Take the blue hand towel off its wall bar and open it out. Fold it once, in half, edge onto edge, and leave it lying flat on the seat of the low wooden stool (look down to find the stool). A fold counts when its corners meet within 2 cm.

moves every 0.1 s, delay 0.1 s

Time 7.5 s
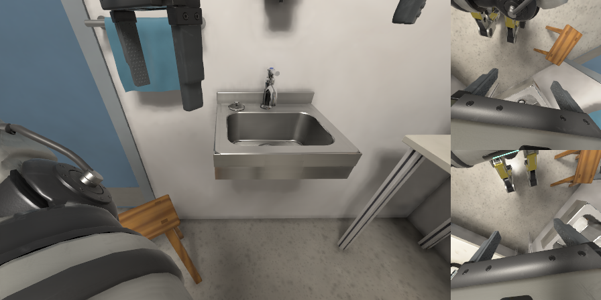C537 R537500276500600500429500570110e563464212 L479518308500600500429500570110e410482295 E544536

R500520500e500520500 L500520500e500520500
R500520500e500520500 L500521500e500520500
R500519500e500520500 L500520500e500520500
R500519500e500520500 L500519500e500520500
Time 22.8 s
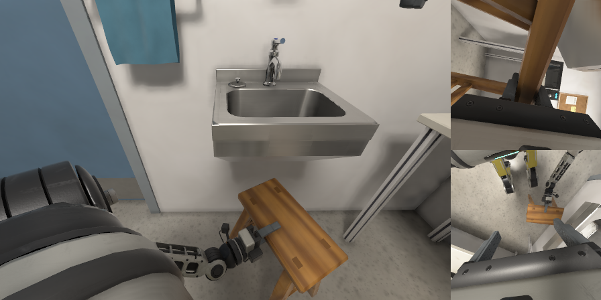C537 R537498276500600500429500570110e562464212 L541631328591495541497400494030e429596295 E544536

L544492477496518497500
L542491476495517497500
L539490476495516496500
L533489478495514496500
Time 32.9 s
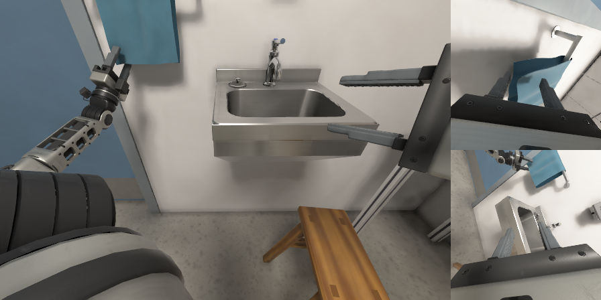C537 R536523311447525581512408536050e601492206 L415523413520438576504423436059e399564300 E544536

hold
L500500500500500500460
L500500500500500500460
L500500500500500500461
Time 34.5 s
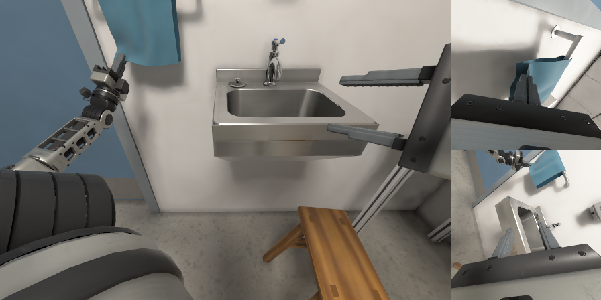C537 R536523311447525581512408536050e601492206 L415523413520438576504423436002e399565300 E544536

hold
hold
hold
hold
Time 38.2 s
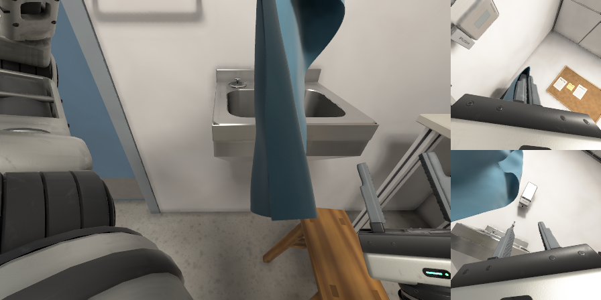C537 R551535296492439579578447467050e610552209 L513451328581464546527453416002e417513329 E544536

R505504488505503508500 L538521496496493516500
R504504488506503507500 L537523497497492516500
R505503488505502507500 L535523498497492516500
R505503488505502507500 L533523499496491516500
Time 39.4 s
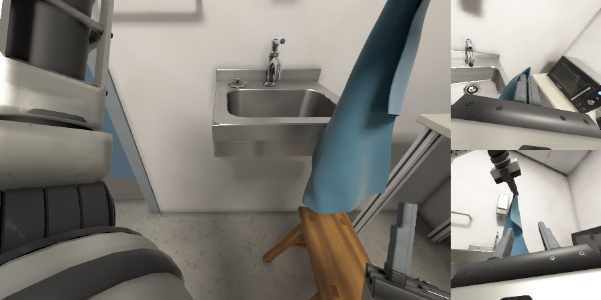C537 R556540280521426564585482451050e604568206 L557481322557524579582482446002e465474318 E544536

R501501496 L508508496501496504500
L502503499
hold
L500499500500500500500
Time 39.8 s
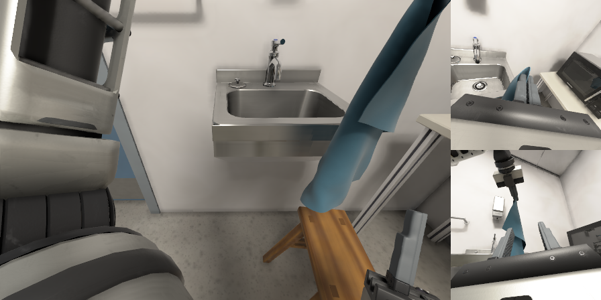C537 R557540278526426562585488449050e603569206 L561486320549527583587489452002e474472313 E544536

hold
hold
E498500
E481501
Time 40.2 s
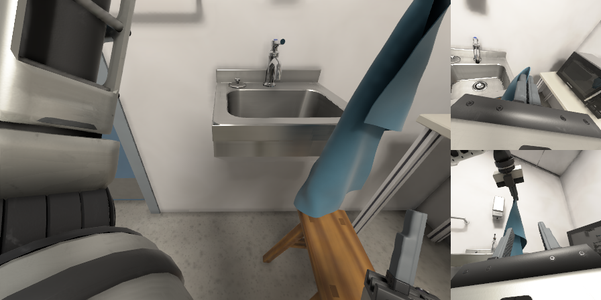C537 R557540278526426562585487449050e603569206 L561486320549527583587489452002e474472313 E544536

E452505
E419508
E397511
E394511
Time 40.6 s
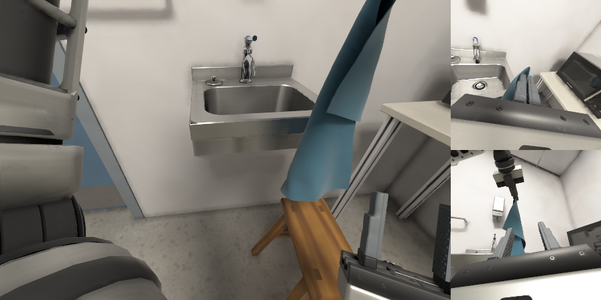C538 R548540287515426565592487464050e606569224 L546486330535527590594489467002e460472308 E535537

E411509
E443506
hold
hold
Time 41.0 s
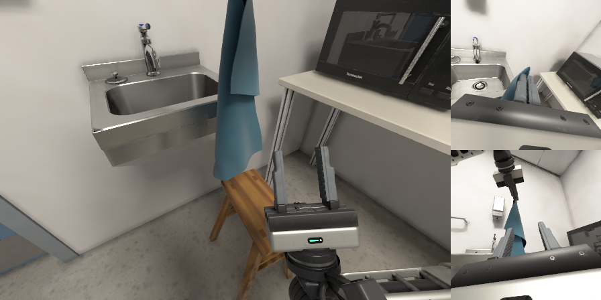C540 R522539303489426566599487503050e600568267 L503485341497527596599489506002e433471288 E512540

hold
hold
hold
hold
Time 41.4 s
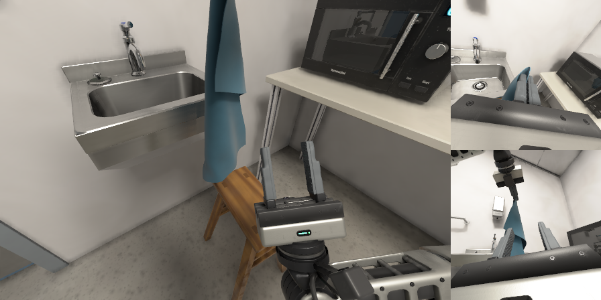C541 R520539304486426565599487507050e598568271 L499485341493527596599489510002e431471285 E510540

hold
hold
hold
hold
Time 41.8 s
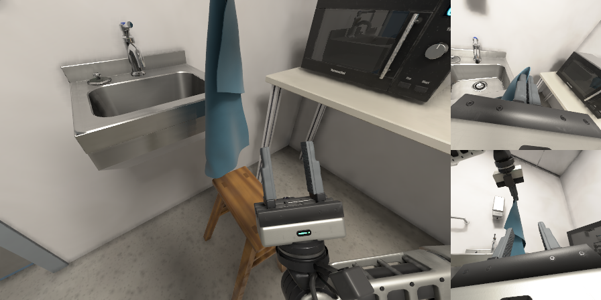C541 R520539304486426565599487507050e598568271 L499485341493527596599489510002e431471285 E510540

hold
hold
hold
hold
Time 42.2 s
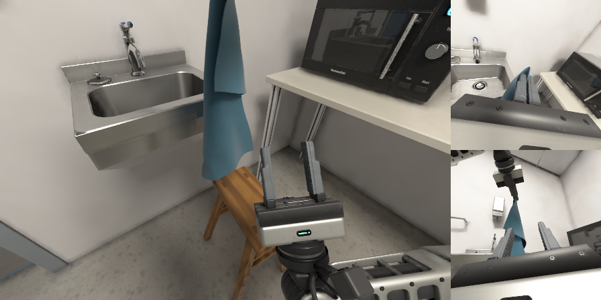C541 R520539304486426565599487507050e598568271 L499485341493527596599489510002e431471285 E510540

hold
hold
hold
hold
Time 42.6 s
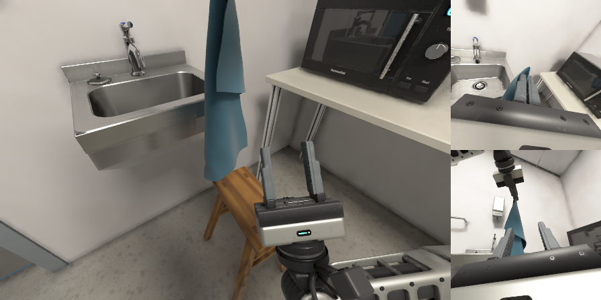C541 R520539304486426565599487507050e598568271 L499485341493527596599489510002e431471285 E510540

hold
hold
hold
hold
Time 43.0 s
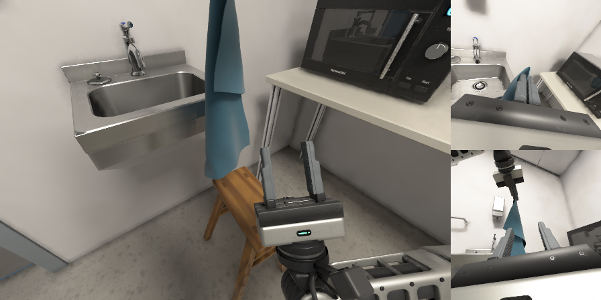C541 R520539304486426565599487507050e598568271 L499485341493527596599489510002e431471285 E510540

hold
hold
hold
hold
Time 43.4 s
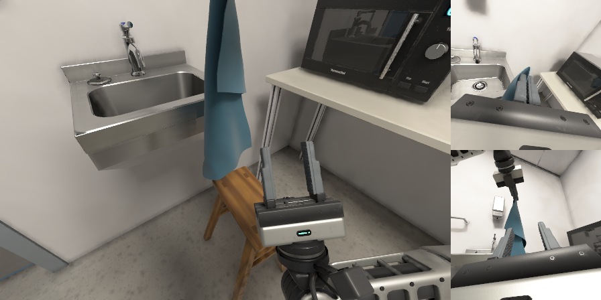C541 R520539304486426565599487507050e598568271 L499485341493527596599489510002e431471285 E510540

hold
hold
hold
hold
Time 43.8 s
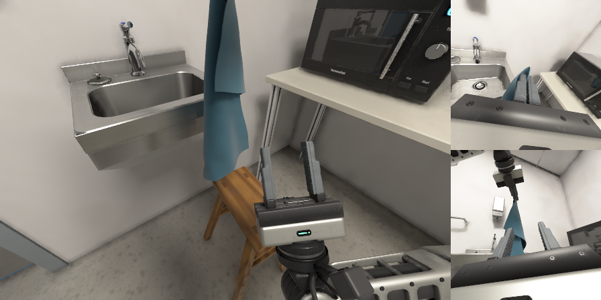C541 R520539304486426565599487507050e598568271 L499485341493527596599489510002e431471285 E510540

hold
hold
hold
hold
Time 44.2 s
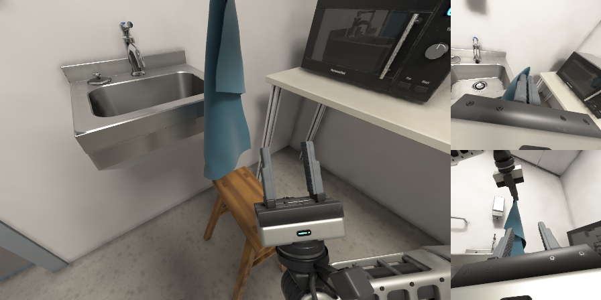C541 R520539304486426565599487507050e598568271 L499485341493527596599489510002e431471285 E510540

hold
hold
hold
hold
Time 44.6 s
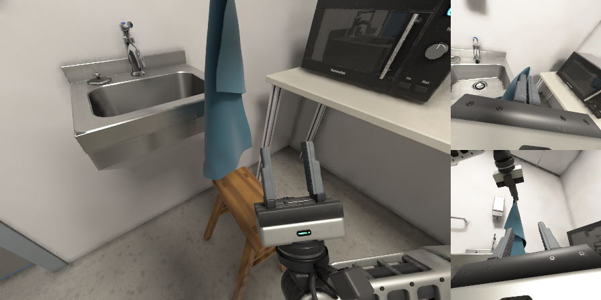C541 R520539304486426565599487507050e598568271 L499485341493527596599489510002e431471285 E510540

hold
hold
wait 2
R499500501
R490500504499502502500
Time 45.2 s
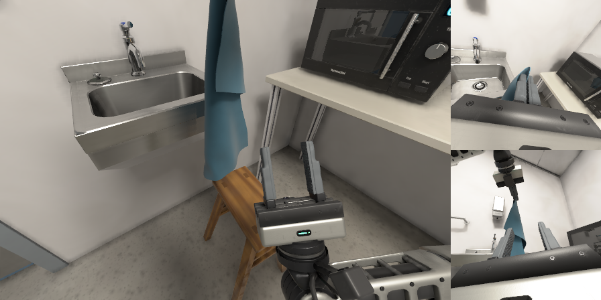C541 R520539304486426565599487507050e598568271 L499485341493527596599489510002e431471285 E510540

R479499507498504505500
R468496510496506507500e451521519
R461494511494508508500e439522519
R460492510491510508500e434520514
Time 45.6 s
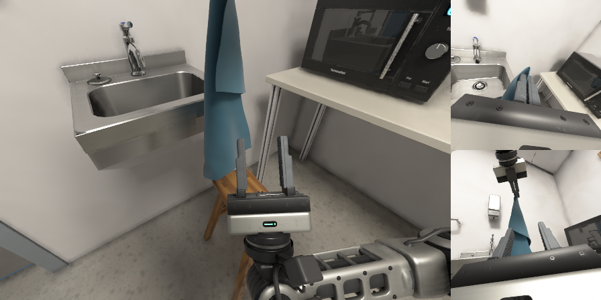C541 R509538307497428569600496500050e586574276 L499485341493527596599489510002e431471285 E510540

R462490509489510508500e433522502
R467489508487509507500e438521492
R472488509486508505500e444513492
R480488511485508502500e455503496
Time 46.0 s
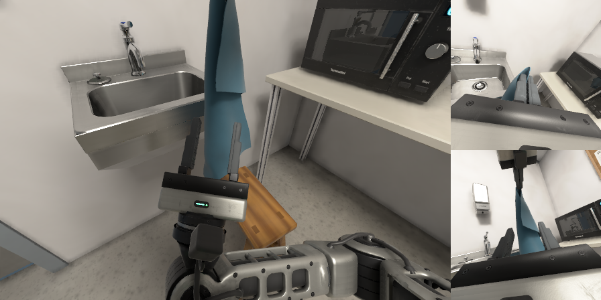C541 R493533311516441580599506485050e557583278 L499485341493527596599489510002e431471285 E510540

R488489514484508499500
R500489518486507495500
R510490522488506493500
R513491524490505493500
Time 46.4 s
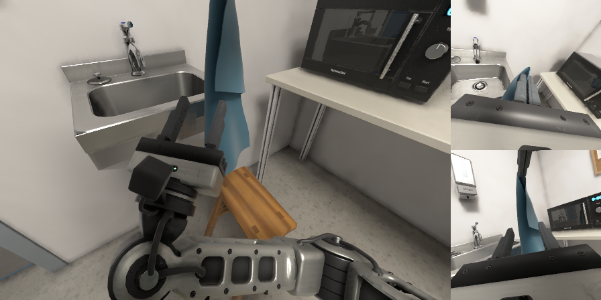C541 R490528318524459588596497472050e541583277 L499485341493527596599489510002e431471285 E510540

R512492523492504494500
R510493522493503496500
R509495520493503497500
R506496517494502498500
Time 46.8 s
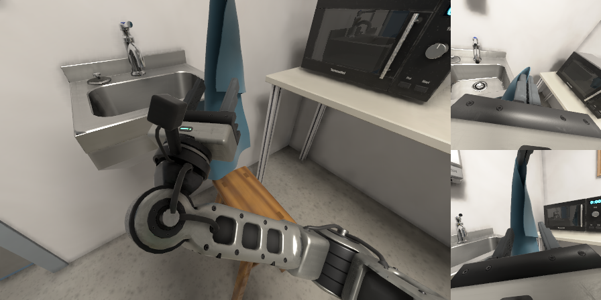C541 R495525328527469591594486468050e542580279 L499485341493527596599489510002e431471285 E510540

R505496513496501499500
R503498507
hold
hold
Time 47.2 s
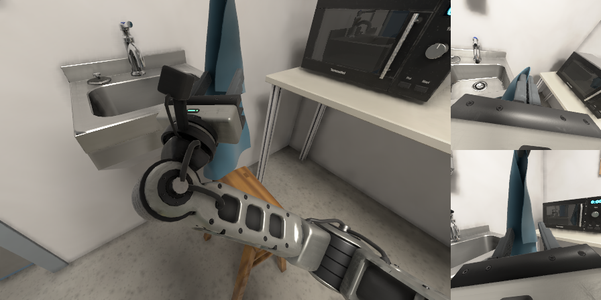C541 R497524333528473592593483467050e542579281 L499485341493527596599489510002e431471285 E510540

R499500500500500500460
R500500500500500500460
R500500500500500500464
hold
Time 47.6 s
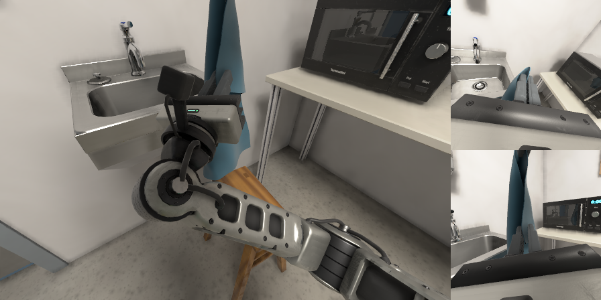C541 R497524333528473592593483467002e542579281 L499485341493527596599489510002e431471285 E510540

hold
hold
hold
hold
